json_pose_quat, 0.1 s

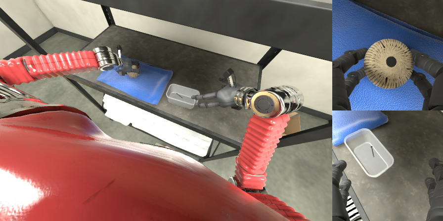R 420 -20 1025, 45 54 -71, 84 -54 12, 126, tips 18 -74 147, 18 74 147, -18 74 146, -18 -74 146. L 474 430 926, 61 9 -78, 32 -93 15, 61, tips 18 40 146, 18 -37 146, -18 -41 147, -18 38 147. Head 25 63. Camera 76 26 1427, 41 19 -89, 42 -91 0
{"right": {"position": [0.420, -0.020, 1.025], "rotation": [0.132, -0.799, -0.464, -0.358], "gripper": 0.126, "thumb": [0.018, -0.074, 0.147], "index": [0.018, 0.074, 0.147], "middle": [-0.018, 0.074, 0.146], "ring": [-0.018, -0.074, 0.146]}, "left": {"position": [0.474, 0.430, 0.926], "rotation": [0.015, 0.927, 0.180, 0.328], "gripper": 0.061, "thumb": [0.018, 0.040, 0.146], "index": [0.018, -0.037, 0.146], "middle": [-0.018, -0.041, 0.147], "ring": [-0.018, 0.038, 0.147]}, "head": [0.428, 1.100]}

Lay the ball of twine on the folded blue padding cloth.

{"right": {"middle": [-0.018, 0.075, 0.146], "ring": [-0.018, -0.075, 0.146]}, "left": {"position": [0.475, 0.430, 0.924], "gripper": 0.045, "thumb": [0.018, 0.033, 0.146], "index": [0.018, -0.024, 0.144], "middle": [-0.018, -0.030, 0.146], "ring": [-0.018, 0.024, 0.145]}, "head": [0.429, 1.100]}
